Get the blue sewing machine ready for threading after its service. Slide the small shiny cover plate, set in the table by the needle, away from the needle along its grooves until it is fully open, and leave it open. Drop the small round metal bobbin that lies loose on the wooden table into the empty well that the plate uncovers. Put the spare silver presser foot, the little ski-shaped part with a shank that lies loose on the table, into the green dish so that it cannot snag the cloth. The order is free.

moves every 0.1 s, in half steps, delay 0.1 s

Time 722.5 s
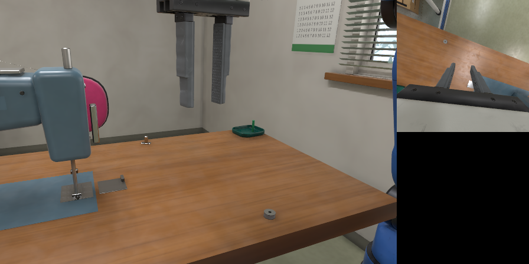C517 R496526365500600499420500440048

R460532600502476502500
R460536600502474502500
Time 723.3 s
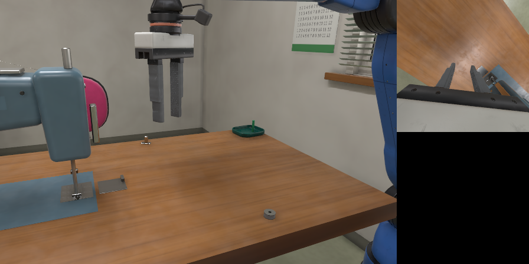C517 R478543407501600499447500415048

R462534598502476502500
R460532600502476502500
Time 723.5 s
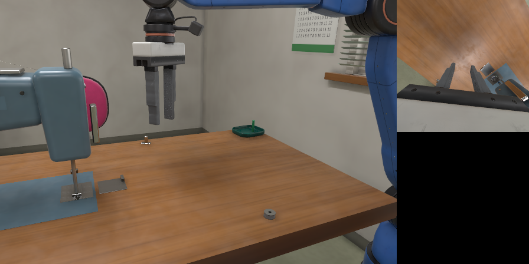C517 R474547418500600499455499411048

R458534598502476502500
R458536596502476500500
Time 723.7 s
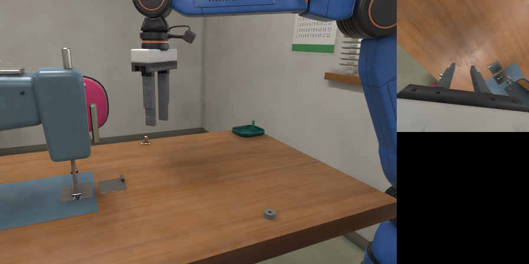C517 R469551429500600499463499407048

R462536594502476500500
R462536592502476502500
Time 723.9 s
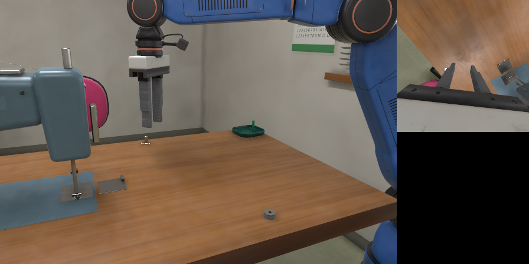C517 R465556439501600499472499404048

R470526575502480502500
R480514550502486502500
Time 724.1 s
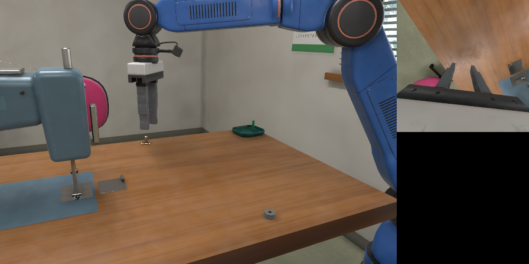C517 R461559447500600499480499402048

R490506527
R497500512500498502500
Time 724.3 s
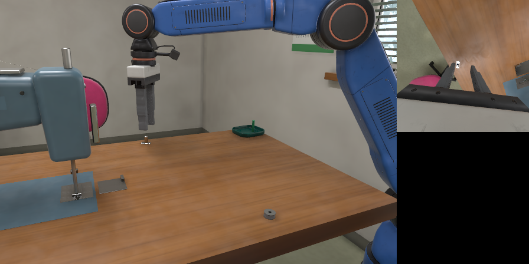C517 R460560451500600500483500402048

R500498504500498500500
R502496502
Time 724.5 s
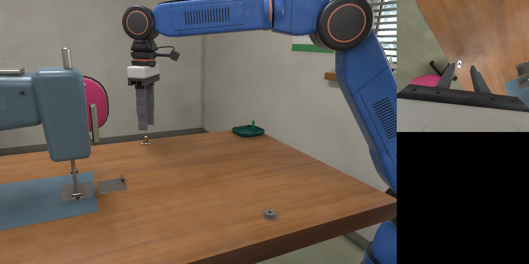C517 R459561451500600499483499401048

hold
hold
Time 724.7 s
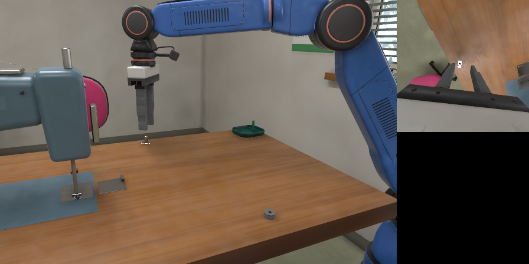C517 R459561452500600500484500401048

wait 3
R504492498
hold
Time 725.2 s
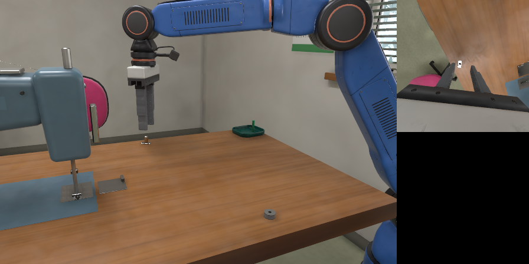C517 R460561452500600500483500401048

hold
R502496498
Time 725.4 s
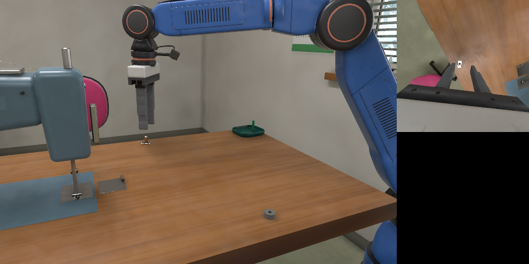C517 R460560451500600500483500401048

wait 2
R501510506500498500500
R497526512500496500500
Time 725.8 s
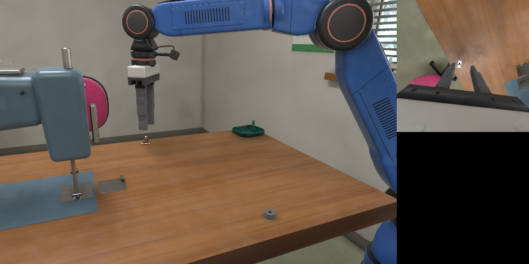C517 R460561452500600500484500401048

R495540512500496500500
R495544510500496502500
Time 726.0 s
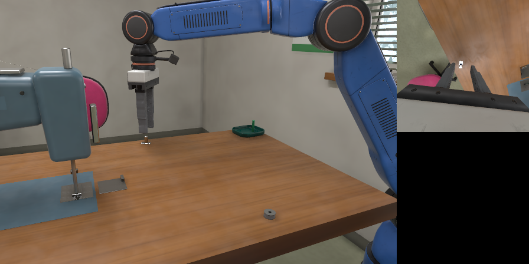C517 R459566453500600500486500401048

R499536508
R500520504
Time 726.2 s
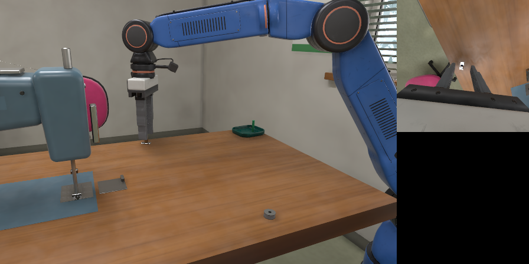C517 R458571454500600499487499401048

R502508500
hold
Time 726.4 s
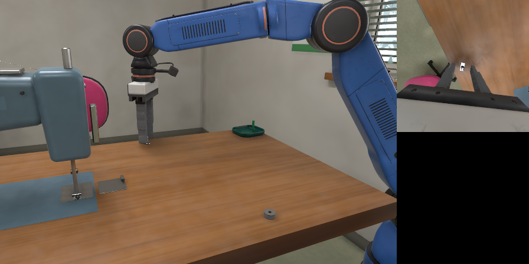C517 R458572454500600500487500401048

hold
R502494500502500500460
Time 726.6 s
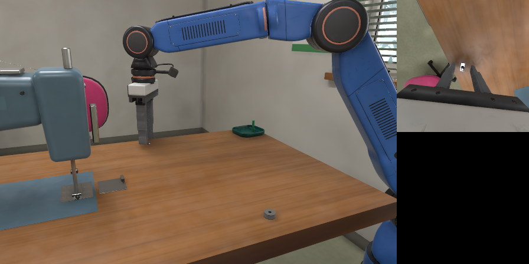C517 R458572454500600500487500401048

R502496500500500500460
R502496500500500500460
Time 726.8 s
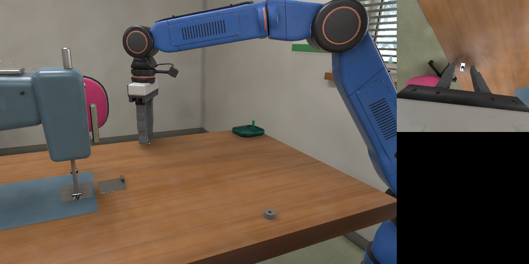C517 R458572454500600500487500401048

hold
hold
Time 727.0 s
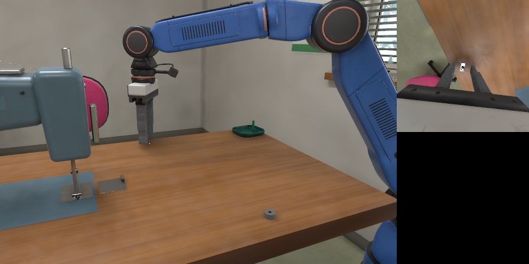C517 R458572454500600500487500401024

R502496498500500500476
hold
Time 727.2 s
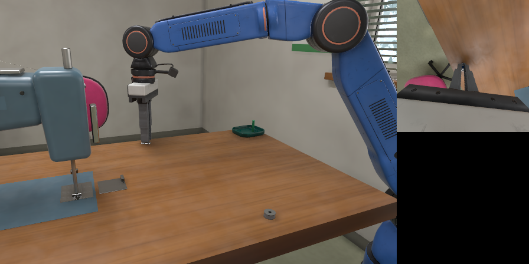C517 R458572454500600500487500401009

R502494500
hold
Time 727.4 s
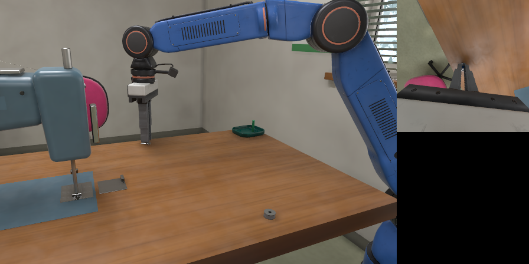C517 R458572454500600500487500401009

hold
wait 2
R510474501
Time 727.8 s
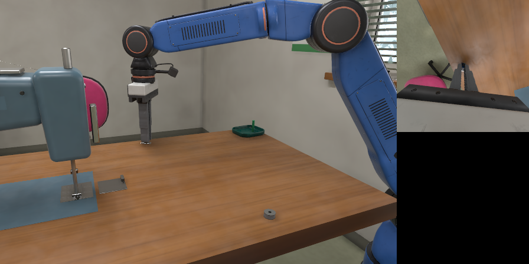C517 R458572454500600500487500401009

R521452506
R541432515500498500500
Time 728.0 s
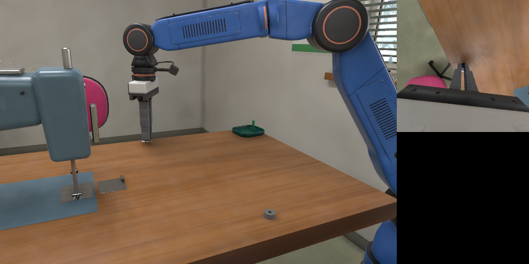C517 R460568455500600500487500401009

R560430521500496500500
R582446525500494500500
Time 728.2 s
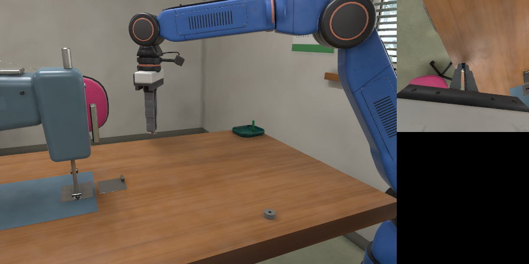C517 R466561458500600500488500401009

R595472528500492500500
R603490533500492498500
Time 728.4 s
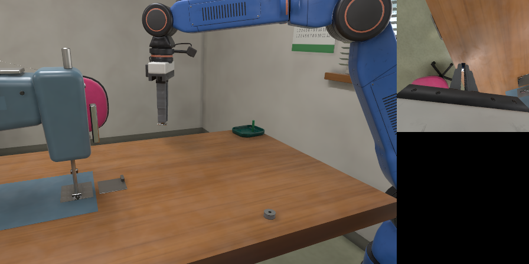C517 R476558461499600500491500400009

R605494535502492498500
R607496533502492500500
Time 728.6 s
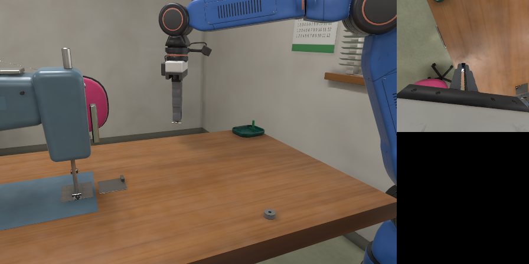C517 R487558464500600500494500400009

R611494531500490500500
R609492533500490498500
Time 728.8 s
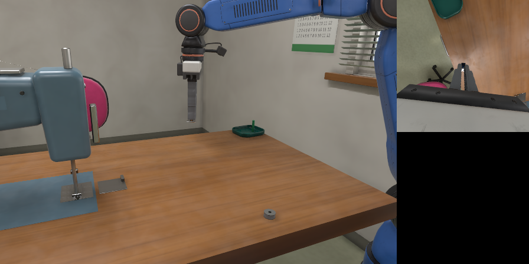C517 R498558468499600500497500400009

R607492533502492498500
R603492533502492498500
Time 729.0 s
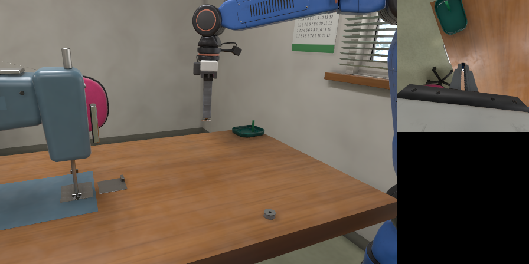C517 R510557471499600500501500400009

R601492534500492498500
R599494532500492498500
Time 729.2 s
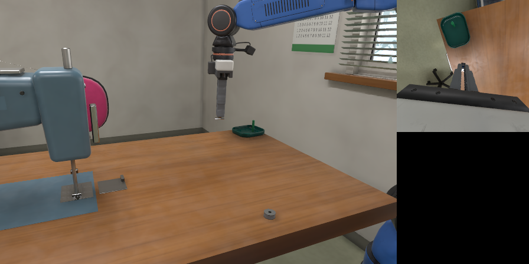C517 R520557475499600499504499400009

R595494526502492500500
R572494520502494500500
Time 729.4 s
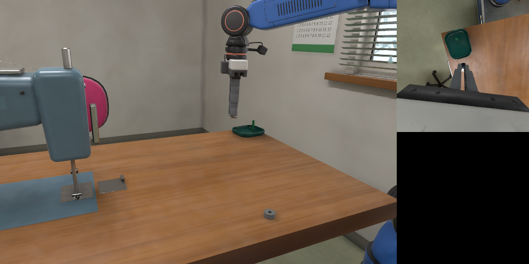C517 R531557478499600499507499400009

R543496512502496498500
R521498506
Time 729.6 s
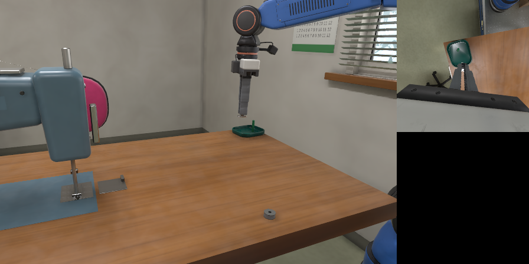C517 R536557480499600500508500400009

R510498503
R506498501
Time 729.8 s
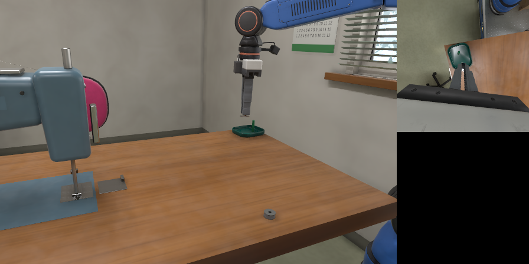C517 R537557480500600500508500400009

R504498500
hold
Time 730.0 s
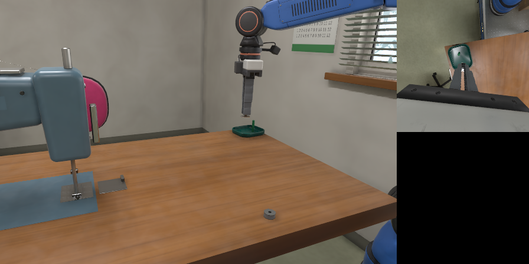C517 R537557481500600500508500400009

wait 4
R498498498
hold
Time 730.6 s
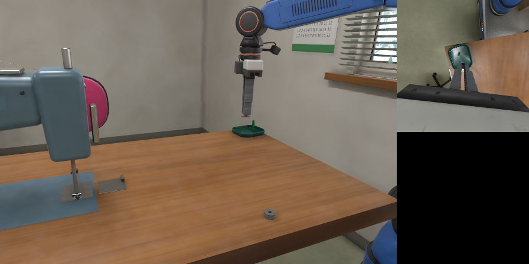C517 R537557480500600500508500400009

hold
hold
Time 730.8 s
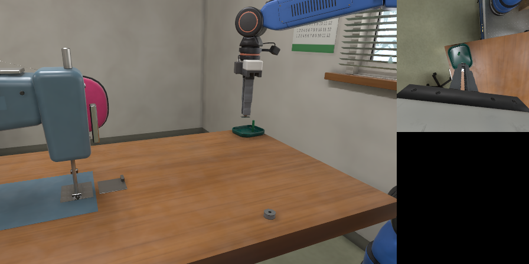C517 R537557480500600500508500400009

R502518504
R505542508
R503554506
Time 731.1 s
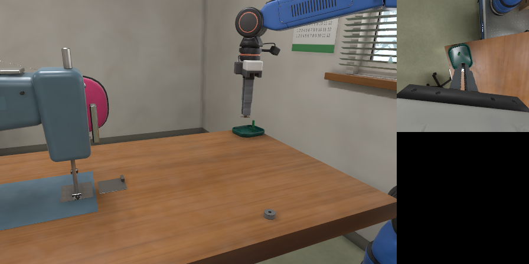C517 R537560481500600500508500400009

R502550502
R500538500
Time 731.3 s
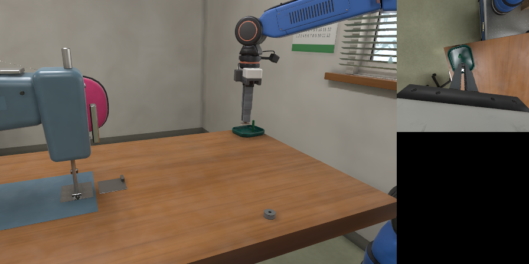C517 R537566482500600500508500400009

R500524498500500500515
R500508498500500500511
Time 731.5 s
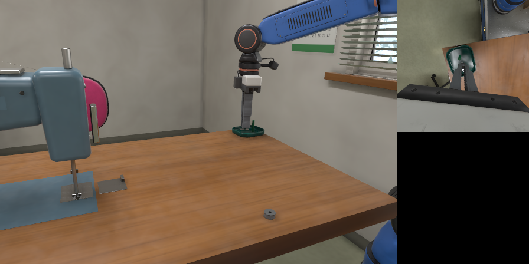C517 R537570482500600500508500400009

hold
hold
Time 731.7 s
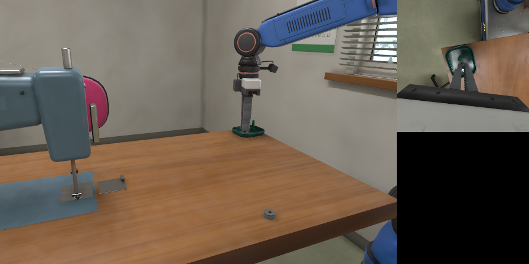C517 R537571482500600500508500400009

hold
hold
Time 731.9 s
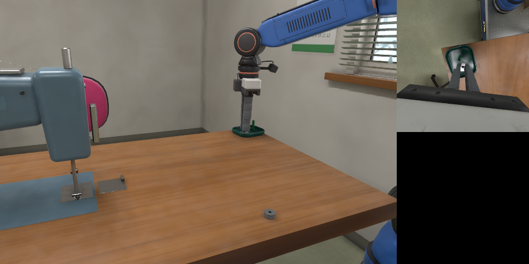C517 R537571482500600500508500400020

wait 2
R502474498
R497448494500500502480
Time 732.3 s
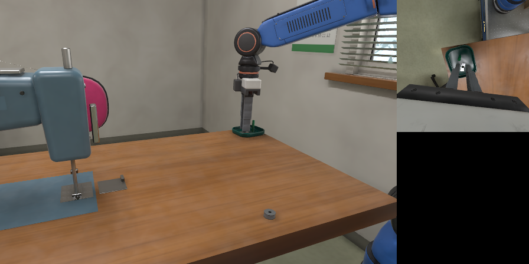C517 R537571482500600500508500400020

R484432479500498504500
R467438463498496504500
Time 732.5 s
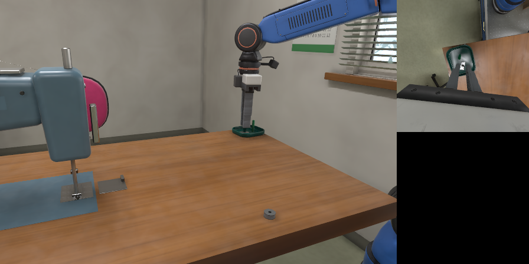C517 R537564481499600500509500400019

R445464440499494506500
R429492426499492508500
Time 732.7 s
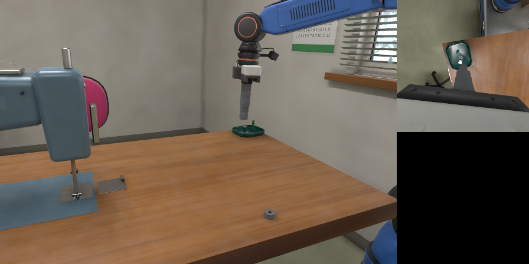C517 R532558476497600500510500401000

R423504418497492508500
R421506416497492510500
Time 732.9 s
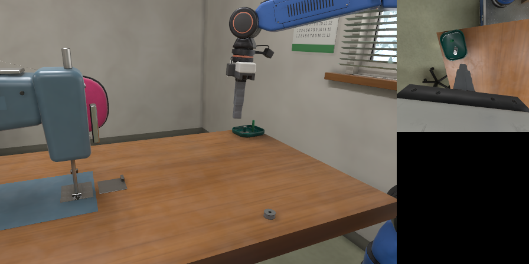C517 R524559468495600499513500401000

R420506414497492510500
R420506414495490510500
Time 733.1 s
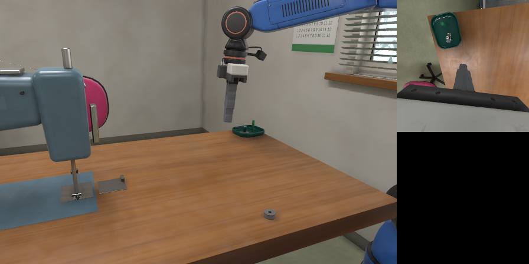C517 R516560459492600498516500401000

R418504415495490510500
R418502415497492512500
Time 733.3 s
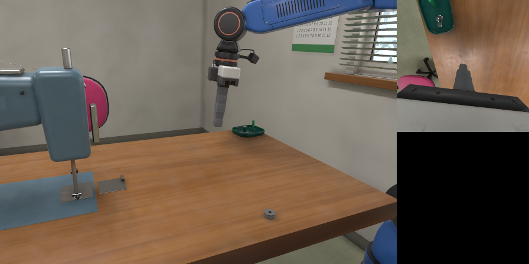C517 R507560451489599497520499402000

R418502415497492512500
R420502414495492510500
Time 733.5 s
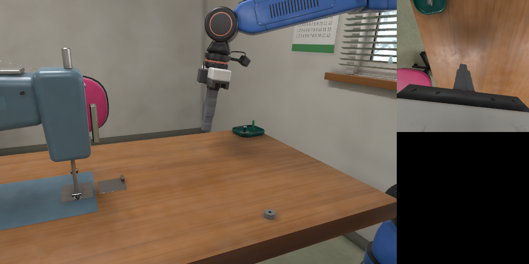C517 R499561441485599496522499403000

R420504414495492510500
R423504416497490512500
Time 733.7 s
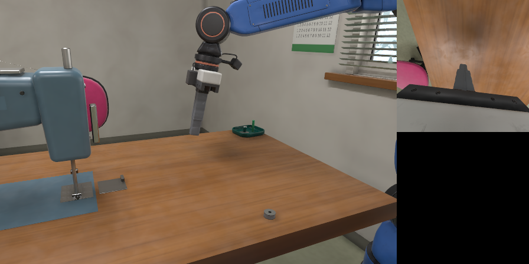C517 R490561433482598494525499403000

R423502416497490512500
R424502414497492510500
